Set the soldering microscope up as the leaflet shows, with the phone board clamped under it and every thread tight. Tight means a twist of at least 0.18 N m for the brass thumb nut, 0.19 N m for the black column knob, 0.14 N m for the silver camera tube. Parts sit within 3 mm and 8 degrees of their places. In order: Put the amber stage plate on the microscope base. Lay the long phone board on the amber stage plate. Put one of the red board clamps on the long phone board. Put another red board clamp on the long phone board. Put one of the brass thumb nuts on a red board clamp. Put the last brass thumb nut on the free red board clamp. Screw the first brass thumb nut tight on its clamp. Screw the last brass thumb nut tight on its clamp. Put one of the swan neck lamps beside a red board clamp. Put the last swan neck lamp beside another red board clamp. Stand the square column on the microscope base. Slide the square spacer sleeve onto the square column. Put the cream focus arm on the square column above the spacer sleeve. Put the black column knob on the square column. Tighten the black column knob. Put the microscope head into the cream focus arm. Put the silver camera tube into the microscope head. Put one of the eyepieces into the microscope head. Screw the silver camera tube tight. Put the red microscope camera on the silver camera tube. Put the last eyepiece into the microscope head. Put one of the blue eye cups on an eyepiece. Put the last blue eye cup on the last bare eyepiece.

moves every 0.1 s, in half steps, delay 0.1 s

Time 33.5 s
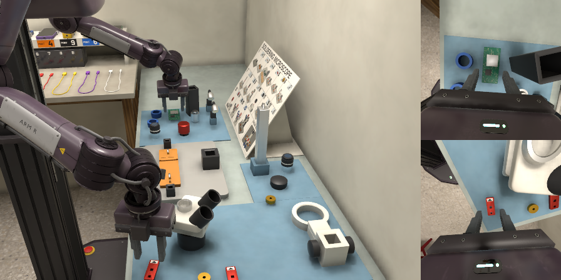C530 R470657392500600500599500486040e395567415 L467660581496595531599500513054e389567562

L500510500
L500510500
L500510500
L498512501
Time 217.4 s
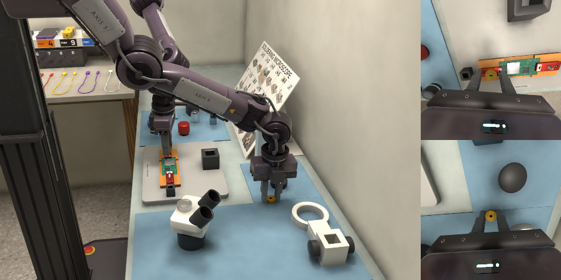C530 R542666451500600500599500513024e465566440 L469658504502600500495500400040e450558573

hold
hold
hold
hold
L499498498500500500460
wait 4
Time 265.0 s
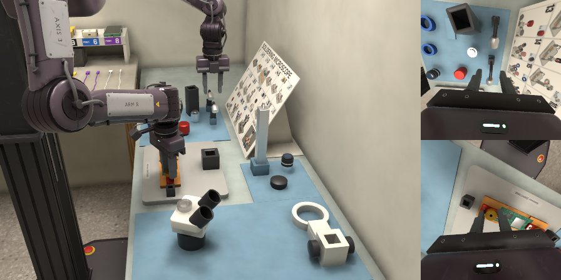C530 R473658470501600500440501580025e436572398 L504636567500600500599500514040e443537597

hold
hold
hold
R499498498502500499504
R499498498502500499504
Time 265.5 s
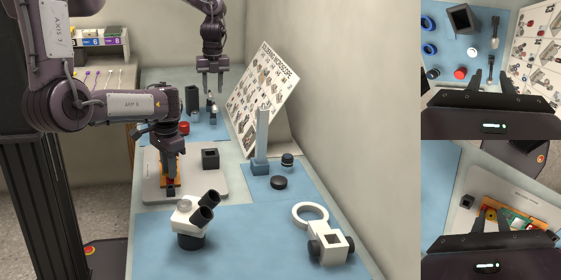C530 R473658470501600500440501580024e436572398 L504636567500600500599500514040e443537597

hold
hold
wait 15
R499498498500512500500
R499498498500544500500
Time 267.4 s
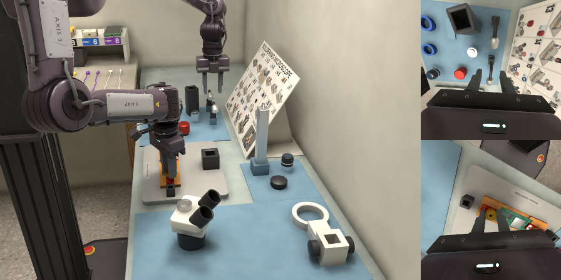C530 R473658470501600500442501582024e435572398 L504636567500600500599500514040e443537597

R499498498500568500500
R499498498500576500500
R499498498500578500500
R499498498500578500500
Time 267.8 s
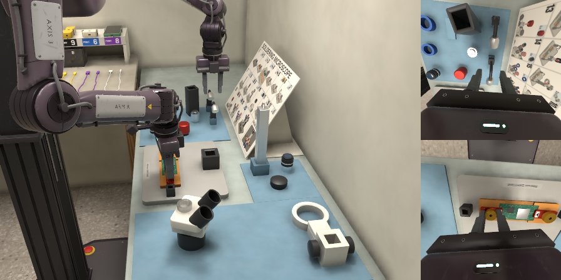C530 R473658470501600499487501599024e427573401 L504636567500600500599500514040e443537597

R499498498500576500500
R499498498500576500500
R499498498500576500500
R499498498500576500500
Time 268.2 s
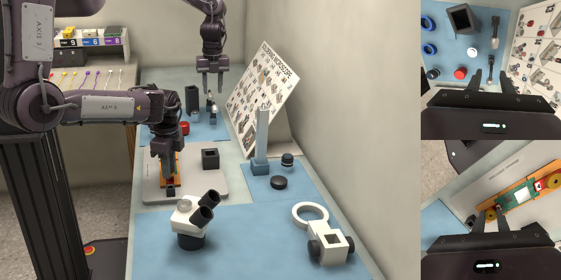C530 R473658470500600499546501589024e419573404 L504636567500600500599500514040e443537597

R499498498500576500500
R499498498500576500500
R499498498500576500500
R499498498500576500500
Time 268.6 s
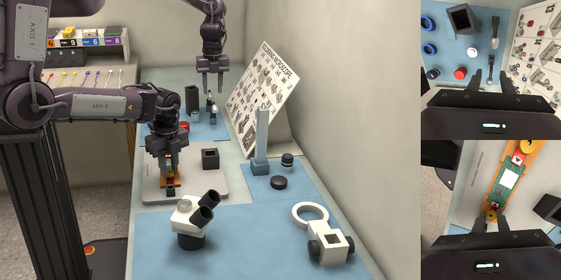C530 R473658470500600499588501548024e414573409 L504636567500600500599500514040e443537597

R499498498500576500500
R499498498500576500500
R500498500500576500500
R500498500500576500500
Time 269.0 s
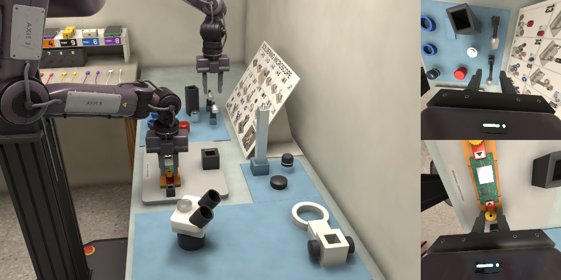C530 R473658470499600499598501482024e410573415 L504636567500600500599500514040e443537597

R499498498502576499500
R501498497502576499500
R499500498500576500500
R499500498500558500500
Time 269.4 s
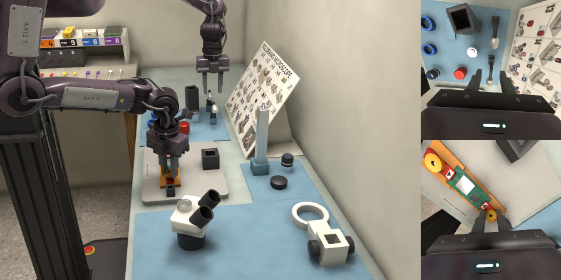C530 R473658470499600500571501430024e405572425 L504636567500600500599500514040e443537597

R499500498500530500500
R499500498500512500500
hold
hold
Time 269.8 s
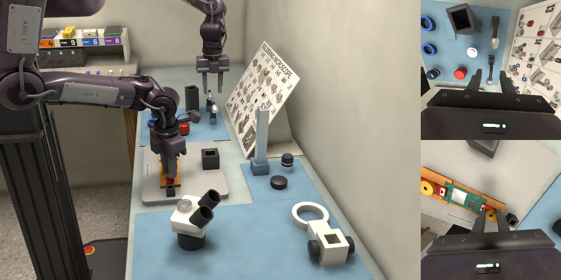C530 R473658470499600500560501420024e404572428 L504636567500600500599500514040e443537597

R499500498500500500515
R499500498500500500514
hold
hold
hold
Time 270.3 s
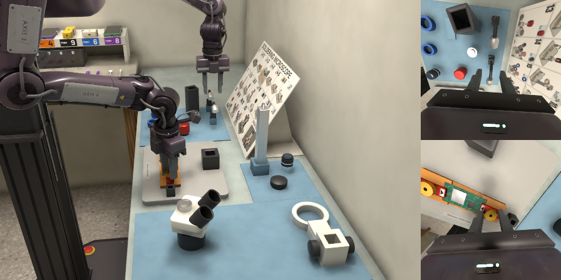C530 R473658470499600500560501420038e404572428 L504636567500600500599500514040e443537597

hold
hold
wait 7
R499498498500490500500
R499498498500466500500
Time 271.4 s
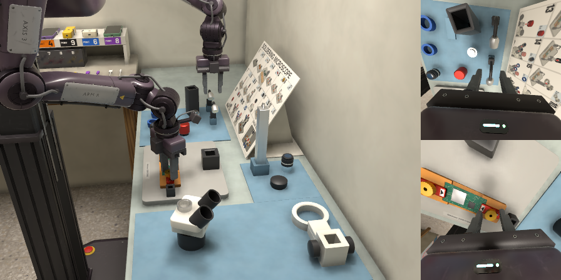C530 R473658470499600500563501422038e405572427 L504636567500600500599500514040e443537597

R498500497500448500500
R498500497502442499500
R499498498502440499500
R499498498500440500500
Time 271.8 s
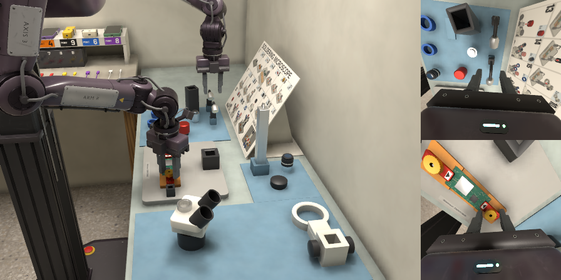C530 R473658470499600499592500461038e407573420 L504636567500600500599500514040e443537597

R499500498500440500500
R499500498501440502500
R499498498501440502500
R499498498500442500500
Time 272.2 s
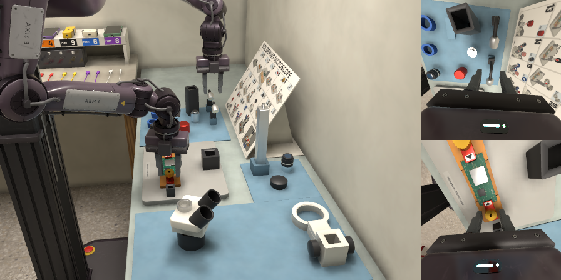C530 R473658470499600499600501501038e410573415 L504636567500600500599500514040e443537597

R499500498502442499500
R499500498502440499500
R497498499500440500500
R499500498500442500500
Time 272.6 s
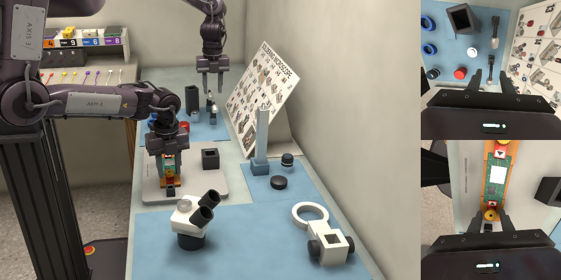C530 R473658470500600499586501551038e413573410 L504636567500600500599500514040e443537597

R499500498500442500500
R499500498500440500500
R499498498501440502500
R499498498501442502500
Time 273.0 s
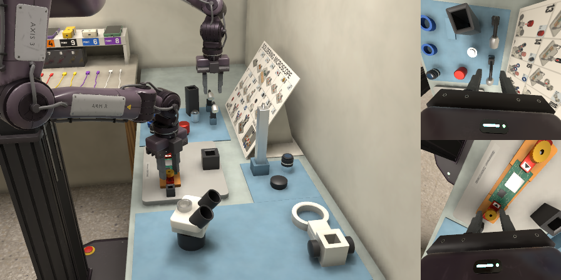C530 R473658470500600499559501581038e416573406 L504636567500600500599500514040e443537597

R499498498500442500500
R499500498500442500500
R499500498500442500500
R499500498500440500500
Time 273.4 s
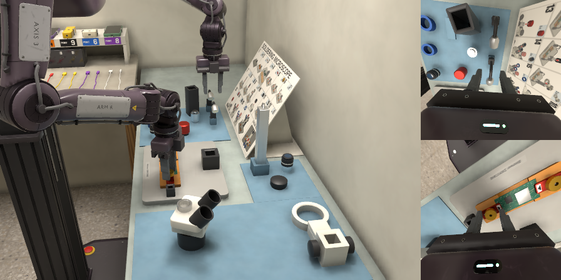C530 R473658470501600499517501599038e420573403 L504636567500600500599500514040e443537597

R501500497500440500500
R499500498501442502500
R499498498501442502500
R498498497500440500500
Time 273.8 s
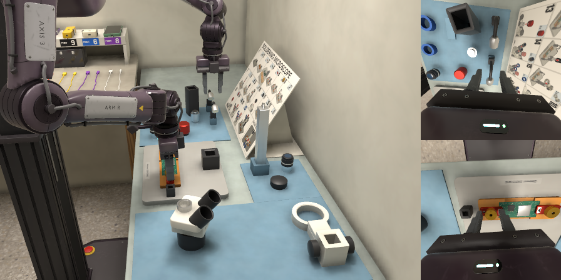C530 R473658470501600499471501596038e425573401 L504636567500600500599500514040e443537597

R499500498500440500500
R497500499500452500500
R497498499500476500500
hold
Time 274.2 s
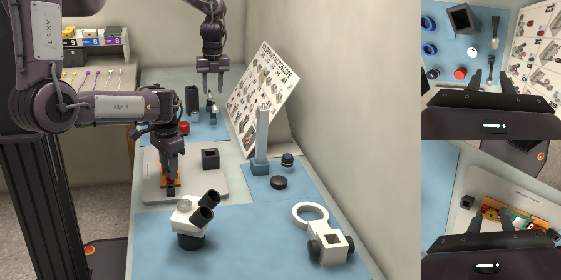C530 R473658470501600499440501580038e429573399 L504636567500600500599500514040e443537597

hold
R499500498
hold
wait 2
R499500498502500499493
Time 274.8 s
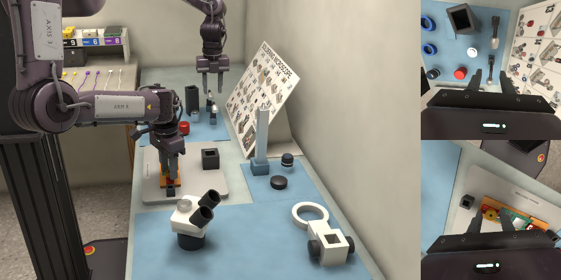C530 R473658470501600499440501580038e429573399 L504636567500600500599500514040e443537597

hold
R499498498
R499498498500500500504
hold
